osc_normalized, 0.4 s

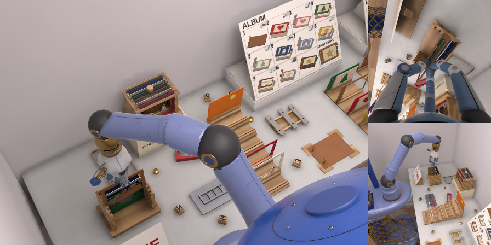R 511 173 213, -11 -1 -99, 99 -11 -11, 0, tips 0 -8 146, 6 5 144, -6 5 144. Base. Camera -142 461 1424, 47 -37 -80, -63 -78 0

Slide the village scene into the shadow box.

[-0.006, -0.020, -0.063, 0.047, -0.004, 0.000, 1.00, 0.000, 0.000, 0.000, 0.000, 0.000, 0.000, 0.000, 0.000, 0.000, 0.000, 0.000, 0.000]
